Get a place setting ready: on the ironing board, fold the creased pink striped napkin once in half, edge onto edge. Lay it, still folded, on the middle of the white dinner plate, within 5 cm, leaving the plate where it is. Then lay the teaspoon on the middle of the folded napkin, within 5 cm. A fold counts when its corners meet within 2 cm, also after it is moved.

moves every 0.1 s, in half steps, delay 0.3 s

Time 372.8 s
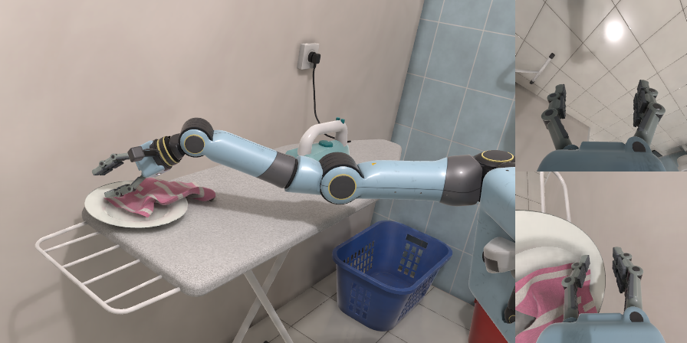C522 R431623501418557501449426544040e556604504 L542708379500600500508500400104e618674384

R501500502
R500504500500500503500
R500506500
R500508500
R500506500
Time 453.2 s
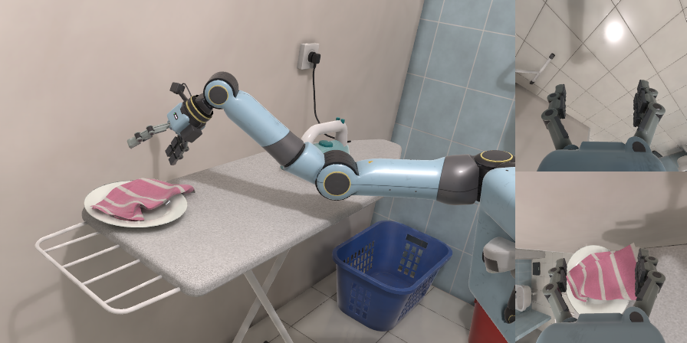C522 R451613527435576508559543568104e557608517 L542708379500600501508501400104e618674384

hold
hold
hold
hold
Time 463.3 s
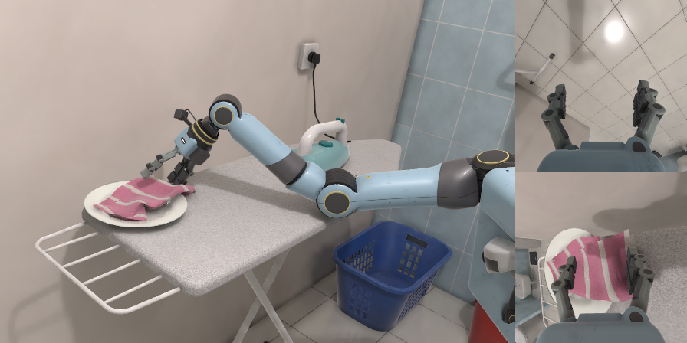C522 R457627522441581499559543568080e560619518 L542708379500600500508500400104e618674384

hold
R500500500
hold
R502500499497500497500
R503500497495498497500
R505500496495496497500
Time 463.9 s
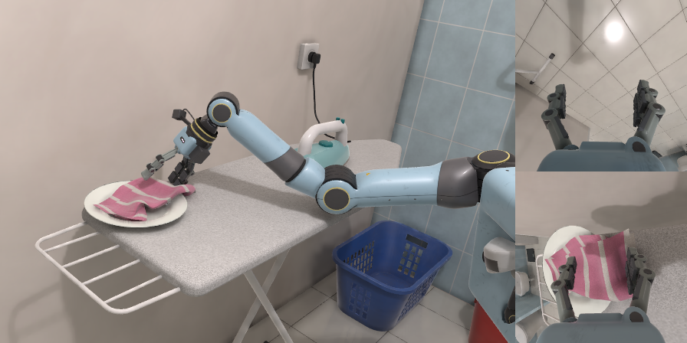C522 R457627521443582499559542569080e559617518 L542708379500600500508500400104e618674384

R505500496496496495500
R505500496496498495500
R505498496496498495500
R503500497496498495500
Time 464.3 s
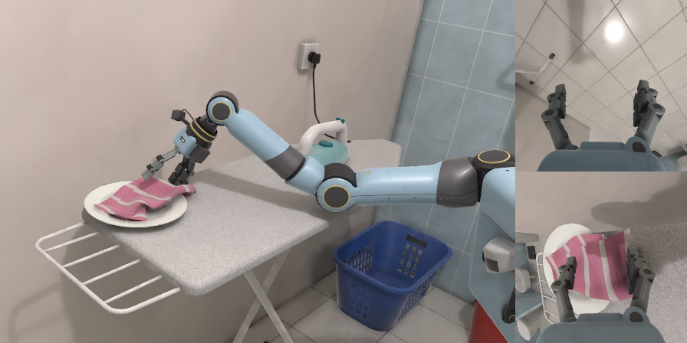C522 R457628521446584495559542569080e559616518 L542708379500600500508500400104e618674384

R502498496496496495500
R503500497
hold
hold
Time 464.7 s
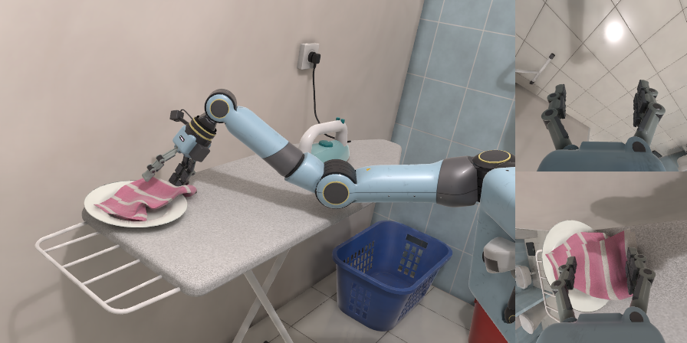C522 R458628520448585492559543568080e559613519 L542708379500600500508500400104e618674384

hold
R502484499499500498500
R502468499
R500458500
R500460506503502500514
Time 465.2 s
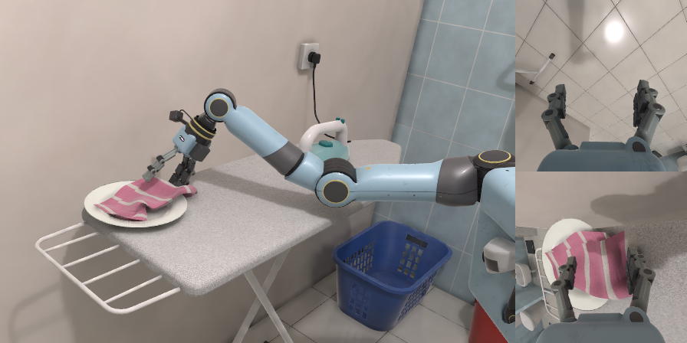C522 R458627520449586491559542568080e558613519 L542708379500600500508500400104e618674384

R491460521505504503500
R488458535508504506522
R486464542508504506500
R487470537508504506500
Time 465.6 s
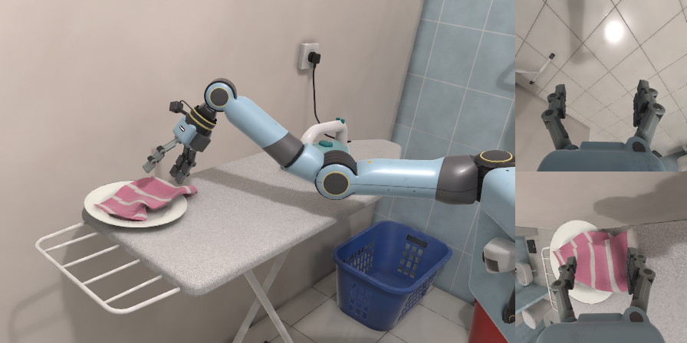C522 R457619521449585493560542568091e557606519 L542708379500600500508500400104e618674384

R491482521
hold
hold
R500498500
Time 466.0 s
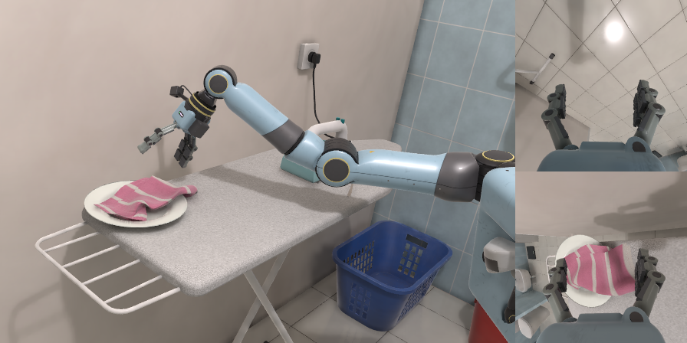C522 R455614528445584498560541569104e557600520 L542708379500600500508500400104e618674384

hold
hold
R484494472505496512488
R464490444508492522473
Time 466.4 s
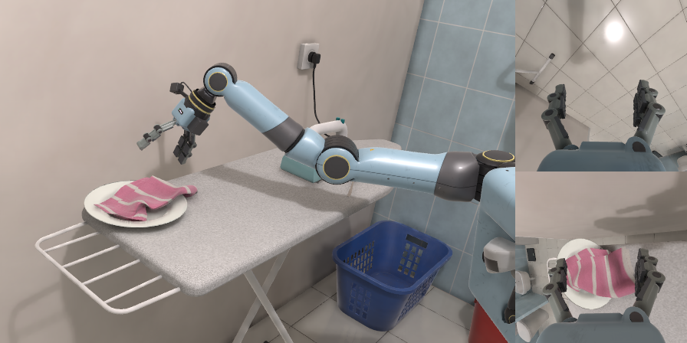C522 R454613528445584498560541569104e557600520 L542708379500600500508500400104e618674384

R449488417513488531500
R444484411516488534468
R443482407516488537500
R443484407515488535485
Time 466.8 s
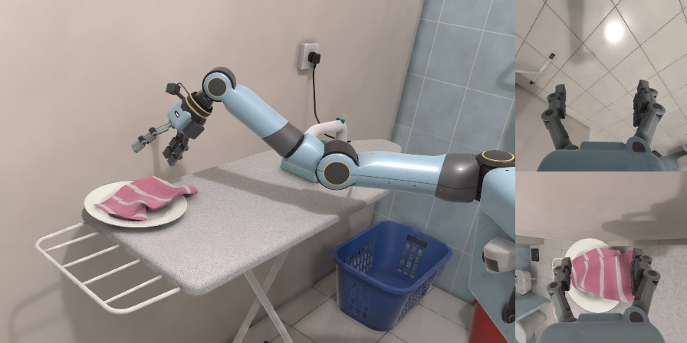C522 R447612517433575500549544575073e556603515 L542708379500600500508500400104e618674384

R448496418513488534500
R456506435511490528500
R469524461507494518500
R477536480
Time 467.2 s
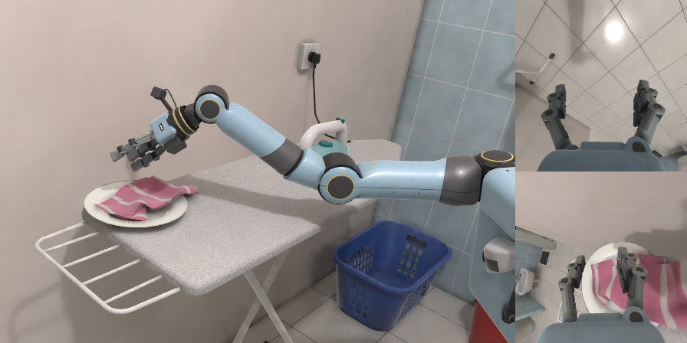C522 R436610500418558500533546583050e556606504 L542708379500600500508500400104e618674384

R485546495
R489542499
R494526502
R498510501
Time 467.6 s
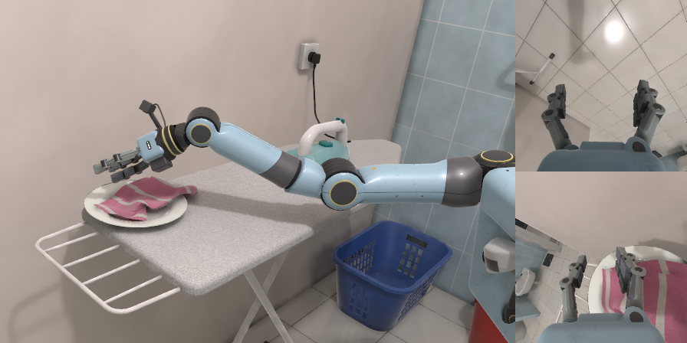C522 R432616496416554500529545584050e557606501 L542708379500600500508500400104e618674384

hold
hold
hold
R502510496
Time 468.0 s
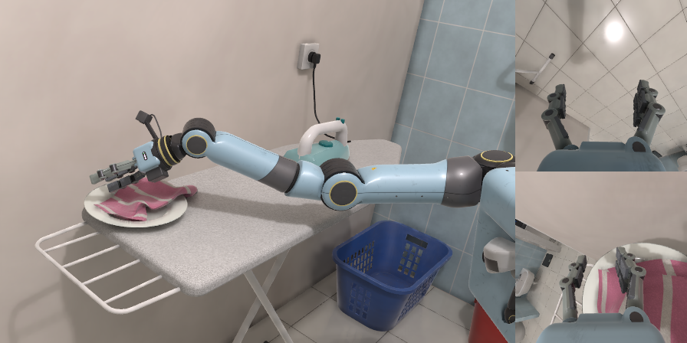C522 R431620496415553500529546584050e557607501 L542708379500600500508500400104e618674384

R502520490
R502526490
R502518496
R500512500
R500510500
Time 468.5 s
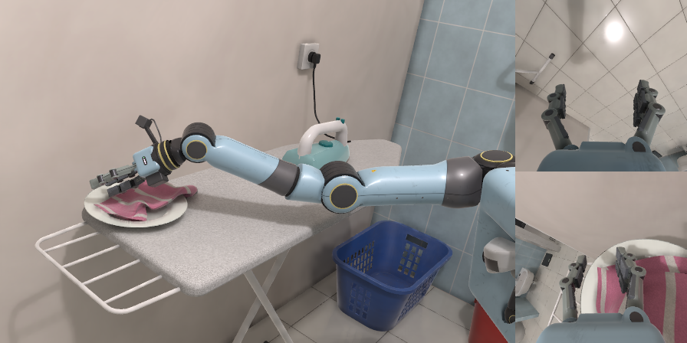C522 R431623495416554500529546584050e557609501 L542708379500600500508500400104e618674384

R500506500
R503504500
hold
hold
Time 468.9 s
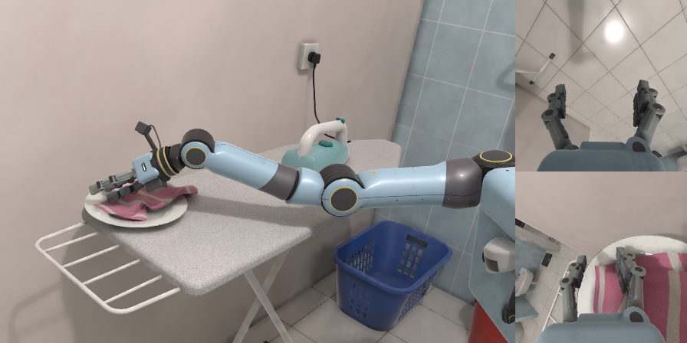C522 R431626495415553500529546584050e557610501 L542708379500600500508500400104e618674384

R500500500
hold
hold
hold
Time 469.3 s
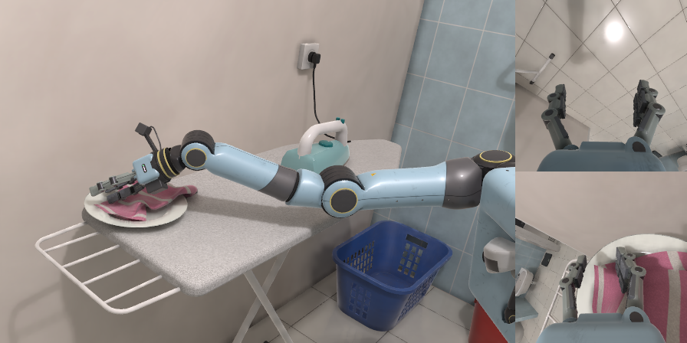C522 R431626495415553500529546584050e557611501 L542708379500600500508500400104e618674384

R502500499499498498500
R500500497497498500500
R499500496
R499500493497502503500
R499500493
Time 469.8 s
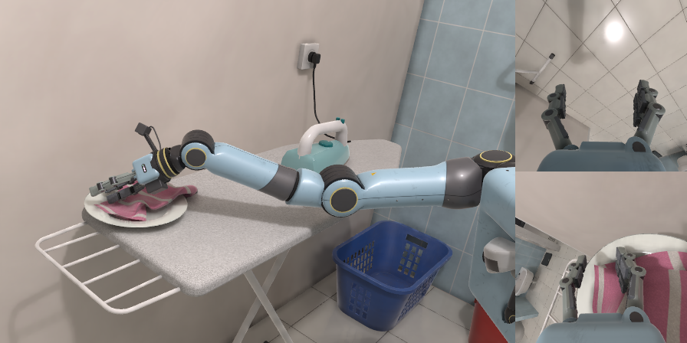C522 R431626494416554499528546584050e557610501 L542708379500600500508500400104e618674384

R499500493497500503500
R499500493497500503500
R499502493497500503500
R499502493
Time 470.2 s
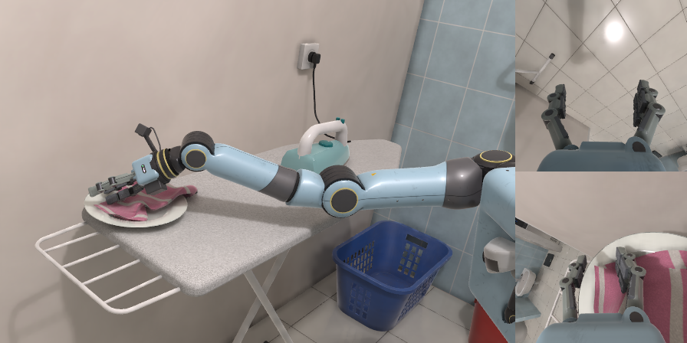C522 R431626493415553499528548583050e557610500 L542708379500600500508500400104e618674384

R499500493496500501500
R499500493
R498500494497500503500
R498498494497502503500
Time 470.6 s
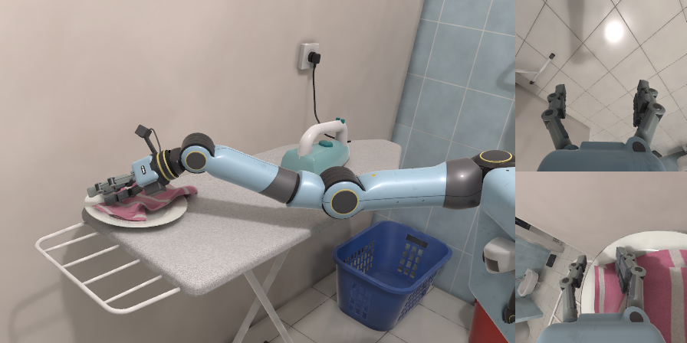C522 R431626492414551498528550582050e558611500 L542708379500600500508500400104e618674384

R499498493
R499498493496500501500
R500496494497500503500
R499496496497500503500
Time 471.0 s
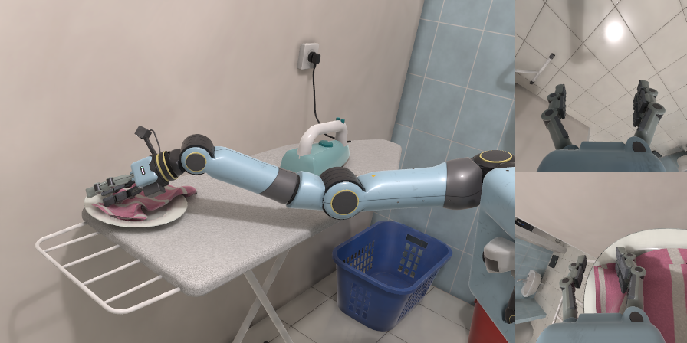C522 R430626490414550498528552581050e558611499 L542708379500600500508500400104e618674384

R498496494497500503500
R498494494
R499496496
R500498497498500501500
